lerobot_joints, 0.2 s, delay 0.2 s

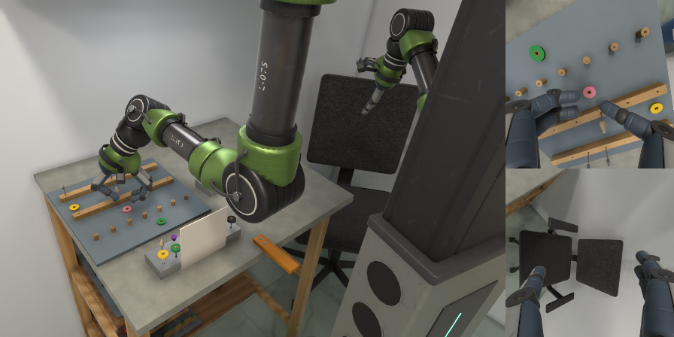R joints 15 -16 141 3 -115 4, 430 -310 260, 73 -20 -65, 61 -23 76, 126, tips 0 -75 146, 12 74 147, -12 74 147. L joints 17 -7 99 -35 -73 -117, 421 388 44, 0 0 -100, 25 97 0, 26, tips 0 22 130, 12 -21 131, -12 -21 131. Torso joints 784. Base. Camera -324 471 629, 72 -42 -55, -45 -89 9
{"right_j1.pos": 15.3, "right_j2.pos": -15.9, "right_j3.pos": 140.7, "right_j4.pos": 2.8, "right_j5.pos": -115.3, "right_j6.pos": 3.7, "right_grip.pos": 100, "right_thumb_x.pos": 0.0, "right_thumb_y.pos": -74.9, "right_thumb_z.pos": 145.6, "right_index_x.pos": 11.5, "right_index_y.pos": 73.7, "right_index_z.pos": 146.7, "right_middle_x.pos": -11.5, "right_middle_y.pos": 73.7, "right_middle_z.pos": 146.7, "left_j1.pos": 17.1, "left_j2.pos": -6.7, "left_j3.pos": 99.4, "left_j4.pos": -34.8, "left_j5.pos": -72.6, "left_j6.pos": -117.0, "left_grip.pos": 20, "left_thumb_x.pos": 0.0, "left_thumb_y.pos": 22.0, "left_thumb_z.pos": 129.7, "left_index_x.pos": 11.5, "left_index_y.pos": -20.5, "left_index_z.pos": 130.9, "left_middle_x.pos": -11.5, "left_middle_y.pos": -20.8, "left_middle_z.pos": 130.6, "t1.pos": 784.0, "forward.pos": 0.0, "left.pos": 0.0, "turn_left.pos": 0.0}

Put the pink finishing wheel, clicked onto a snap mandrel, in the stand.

{"right_j1.pos": 15.3, "right_j2.pos": -15.9, "right_j3.pos": 140.7, "right_j4.pos": 2.8, "right_j5.pos": -115.3, "right_j6.pos": 3.7, "right_grip.pos": 100, "right_thumb_x.pos": 0.0, "right_thumb_y.pos": -74.8, "right_thumb_z.pos": 145.6, "right_index_x.pos": 11.5, "right_index_y.pos": 73.6, "right_index_z.pos": 146.8, "right_middle_x.pos": -11.5, "right_middle_y.pos": 73.6, "right_middle_z.pos": 146.8, "left_j1.pos": 16.7, "left_j2.pos": -6.6, "left_j3.pos": 93.7, "left_j4.pos": -36.7, "left_j5.pos": -67.9, "left_j6.pos": -112.8, "left_grip.pos": 20, "left_thumb_x.pos": 0.0, "left_thumb_y.pos": 21.3, "left_thumb_z.pos": 129.6, "left_index_x.pos": 11.5, "left_index_y.pos": -20.6, "left_index_z.pos": 130.8, "left_middle_x.pos": -11.5, "left_middle_y.pos": -20.1, "left_middle_z.pos": 130.5, "t1.pos": 784.0, "forward.pos": 0.1, "left.pos": 0.0, "turn_left.pos": 0.0}
